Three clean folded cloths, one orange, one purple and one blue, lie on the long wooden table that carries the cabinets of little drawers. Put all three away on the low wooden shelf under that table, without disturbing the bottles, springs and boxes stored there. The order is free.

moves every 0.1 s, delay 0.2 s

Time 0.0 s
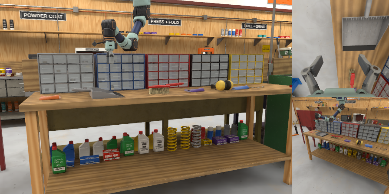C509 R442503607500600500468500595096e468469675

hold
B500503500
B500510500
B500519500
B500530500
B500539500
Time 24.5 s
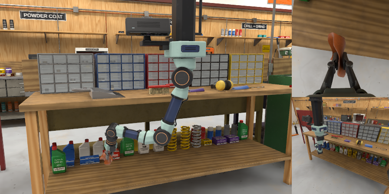C509 R440660607479590537586499551011e527608565

R545529549501493501500
R545526548502494502500
R545524548503495503500
R548524547504496504500
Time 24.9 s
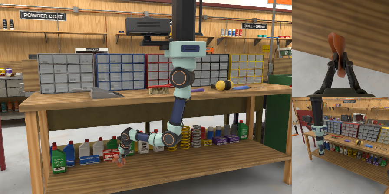C509 R460674630473590534580502560011e538610566

R550525543505497504500
R550526538506499503500
R545527533507500502500
R534530524
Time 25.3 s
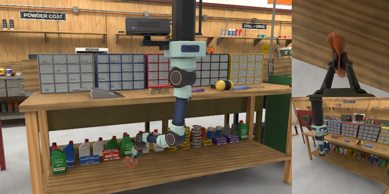C509 R478683646466587537577503564010e542611567

R524534518504501500500
R517534511
R511530505
R506523502
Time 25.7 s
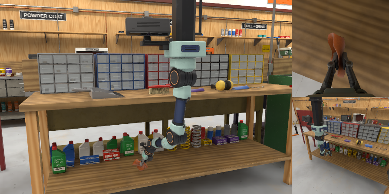C509 R492697656465583543578500563010e541610572

R502514502
R500507501
hold
hold
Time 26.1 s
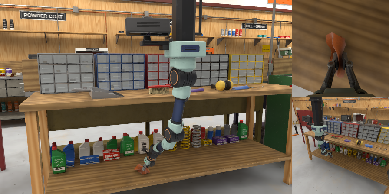C509 R494705657465583543578500563011e539609578

hold
R499503499500500500514
R498505499499500500537
R498505500
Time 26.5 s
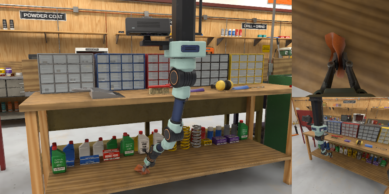C509 R494706657465583543578500563015e539608578

R499504501500500500540
R500504501500500500538
R501504500500500499540
R500504500500500499534
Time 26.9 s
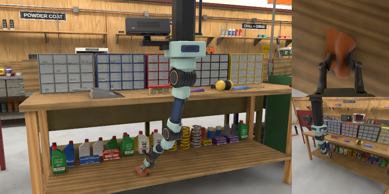C509 R493708657465584543578500563062e538608581

R500504499500500500500
R500502500
R500498501
R499490500
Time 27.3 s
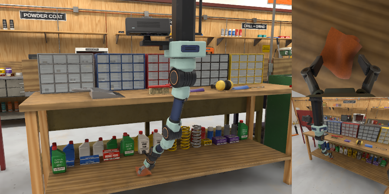C509 R494709657466584543578500563096e537607582

R499481496
R502472486497501499500
R506466476494503498500
R511463465492507496500
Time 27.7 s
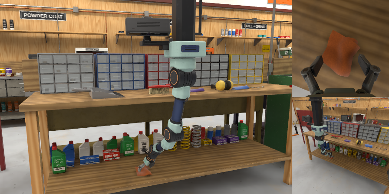C509 R494702655466585541578500562096e541610573

R515467458491511494500
R516474464493511494500
R514482477495508495500
R508490490497505497500
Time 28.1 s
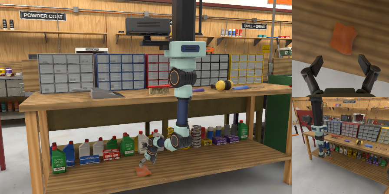C509 R499688639478591535586501552096e550611556

R503497497499502499500
hold
hold
R500500500 B499499500
